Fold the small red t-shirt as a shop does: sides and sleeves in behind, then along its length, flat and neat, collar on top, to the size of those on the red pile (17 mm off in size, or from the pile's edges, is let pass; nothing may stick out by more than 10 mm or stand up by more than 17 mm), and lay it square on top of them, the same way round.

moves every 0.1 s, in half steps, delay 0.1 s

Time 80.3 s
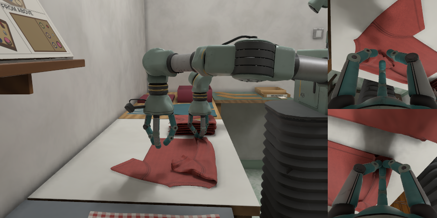C511 R536581535500600500595500468003t500491647i508505646m492505646e570512596 L495565457500600500423500564024t500520646i518490646m483490646e552502414

R480442500
R474444499
R470448498
R469454497
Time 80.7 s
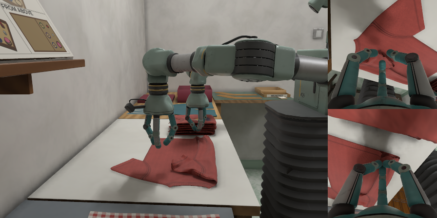C511 R533574535500600500595500468003t500491647i508505646m492505646e570507595 L495565457500600500423500564024t500520646i518490646m483490646e552502414

R471462496
R481474498
hold
R498492499
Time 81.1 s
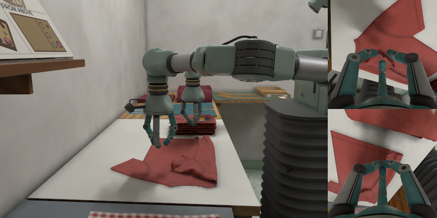C511 R529568534500600500595500468003t500491647i508505646m492505646e569504592 L495565457500600500423500564024t500520646i518490646m483490646e552502414

hold
hold
hold
R510502498
R517508497
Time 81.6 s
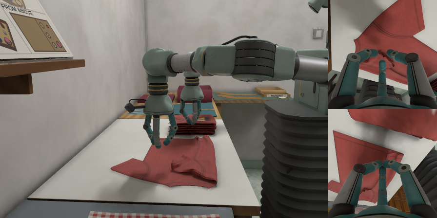C511 R528568534500600500595500468003t500491647i508505646m492505646e569503592 L495565457500600500423500564024t500520646i518490646m483490646e552502414

R527514494
R532518492
R535524489
R535528489
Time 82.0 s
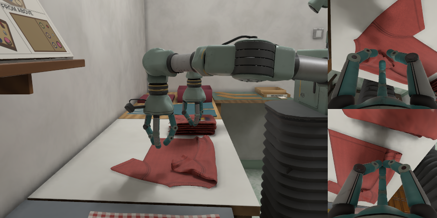C511 R531569534500600500595500468003t500491647i508505646m492505646e569504593 L495565457500600500423500564024t500520646i518490646m483490646e552502414

R534534489
R530536492
R527538493
R522540495
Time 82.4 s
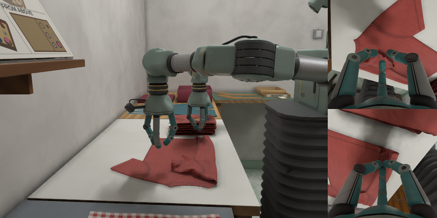C511 R536574532500600500595500468003t500491647i508505646m492505646e569508594 L495565457500600500423500564024t500520646i518490646m483490646e552502414

R517538497
R514538498
R510534498
R509528500
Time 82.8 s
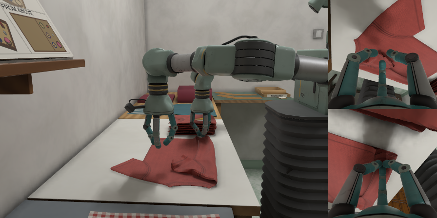C511 R538581531500600500595500468003t500491647i508505646m492505646e569512594 L495565457500600500423500564024t500520646i518490646m483490646e552502414

R507520499
R509508500
R512502499
R516498498
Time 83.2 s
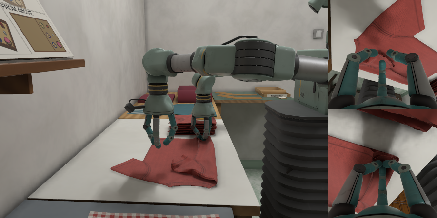C511 R540585531500600500595500468003t500491647i508505646m492505646e569515594 L495565457500600500423500564024t500520646i518490646m483490646e552502414

R519498497
R519498497
R521498496
R521498496
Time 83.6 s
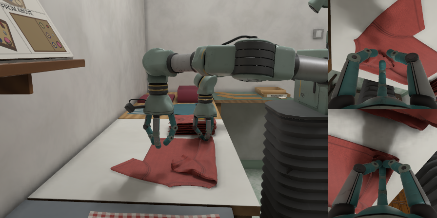C511 R542585531500600500595500468003t500491647i508505646m492505646e569515595 L495565457500600500423500564024t500520646i518490646m483490646e552502414

R521498496
R521498498
R519498497
R519498497
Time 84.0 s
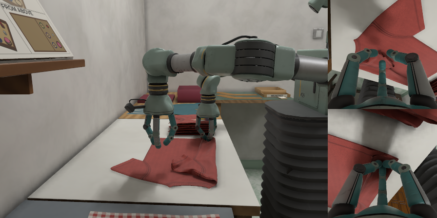C511 R544585530500600500595500468003t500491647i508505646m492505646e569515595 L495565457500600500423500564024t500520646i518490646m483490646e552502414

R516498498
R514496498
R512486499
R507472499
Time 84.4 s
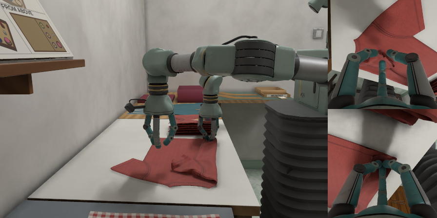C511 R547585530500600500595500468003t500491647i508505646m492505646e570515596 L495565457500600500423500564024t500520646i518490646m483490646e552502414

R503460499
R498452499
R489446500
R481444498
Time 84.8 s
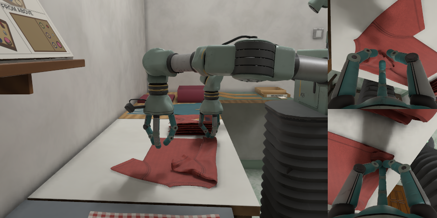C511 R547579530500600500595500468003t500491647i508505646m492505646e570511596 L495565457500600500423500564024t500520646i518490646m483490646e552502414

R469444497
R456448496
R445454495
R439460495
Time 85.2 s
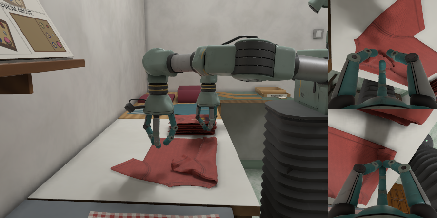C511 R543572530500600500595500468003t500491647i508505646m492505646e569507595 L495565457500600500423500564024t500520646i518490646m483490646e552502414

R441468495
R447474496
R464484497
hold
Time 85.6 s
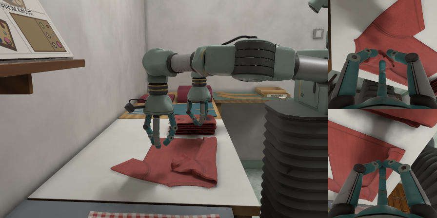C511 R533567529500600500595500468003t500491647i508505646m492505646e567503590 L495565457500600500423500564024t500520646i518490646m483490646e552502414

hold
hold
hold
L517496497t500496500i497502500m503502500e502508490
L530498492e507510475
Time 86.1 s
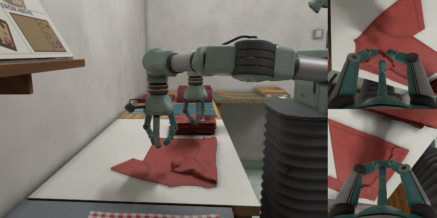C511 R531566529500600500595500468003t500491647i508505646m492505646e567503589 L495565457500600500423500564024t500520646i518490646m483490646e552502414

L545498487t500495500i497502500m504502500
L554500482t500495500i497502500m504502500
L562502479t500495500i497502500m504502500
L566502479t500495500i496502500m504502500
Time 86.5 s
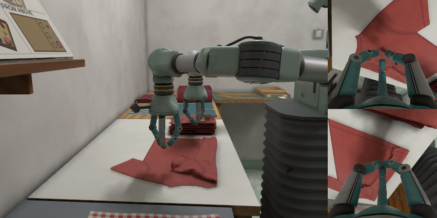C511 R531566529500600500595500468003t500491647i508505646m492505646e567503589 L501565455500600500423500564014t500513646i514492646m487492646e555503407

L572506477i496502500m504502500
L573508478i496502500m503502500
L574512476t500498499i498501499m502502499
L572514475t500493497i493504496m508505496
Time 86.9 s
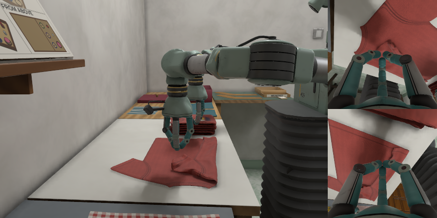C511 R531566529500600500595500468003t500491647i508505646m492505646e567503589 L510566452499600500423500564006t500510646i510494646m491494647e558504399

L570518476t500499499i498501499m502501499
L567520477t500497498i495503497m505503497
L564526478t500499500i498501500m502501499
L562534479
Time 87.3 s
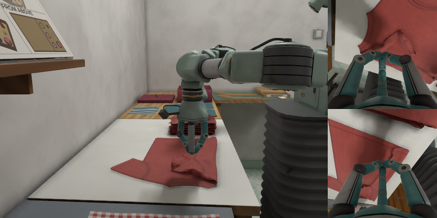C511 R531566529500600500595500468003t500491647i508505646m492505646e567503589 L521569448499600500423500564000t500508645i508495645m493496645e562505391

L555544481m502501499
L546550485t500502501i501500501m499499501
L534552489
L524550495
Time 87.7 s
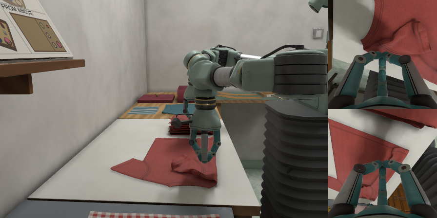C511 R531566529500600500595500468003t500491647i508505646m492505646e567503589 L530576445500600500423500564002t500509646i508495646m492495646e566511385

L514546498
L511540500
L509526500
L509514500
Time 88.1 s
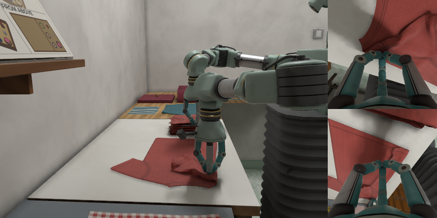C511 R531566529500600500595500468003t500491647i508505646m492505646e567503589 L532583444500600500423500564003t500509647i508495646m492495646e567515384

L512502499502500501500
L516500498
L519498497
L519498497
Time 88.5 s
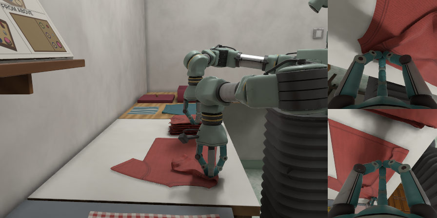C511 R531566529500600500595500468003t500491647i508505646m492505646e567503589 L533585444500600500423500564003t500509647i508495646m492495646e567515383

L516498498
L513494499
L509482500
L504468500
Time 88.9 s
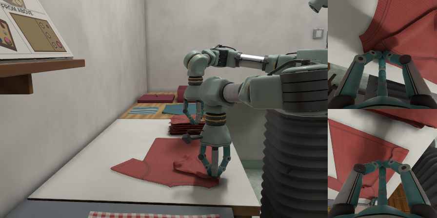C511 R531566529500600500595500468003t500491647i508505646m492505646e567503589 L535585444500600501423499564003t500509647i508495646m492495646e568515382

L500456500
L495450502
L480446506
L463444514
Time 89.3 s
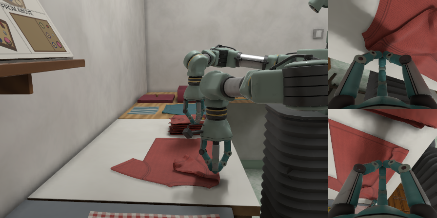C511 R531566529500600500595500468003t500491647i508505646m492505646e567503589 L536580443500600501423499564003t500509647i508495646m492495646e569513381

L441446520
L425450526
L415456528
L414464530
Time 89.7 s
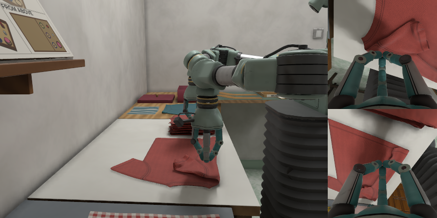C511 R531566529500600500595500468003t500491647i508505646m492505646e567503589 L528572446500600501423500564003t500509647i508495646m492495646e566508386

L414468530
L419474530
L422478529
L424482528
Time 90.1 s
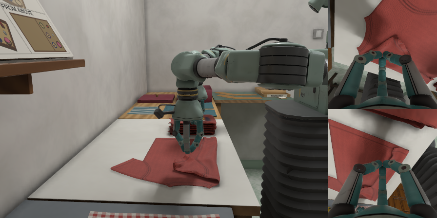C511 R531566529500600500595500468003t500491647i508505646m492505646e567503589 L513567450500600501423500564003t500509647i508495646m492495646e558504398

L430484526
L435486523
L443490520
L452492518
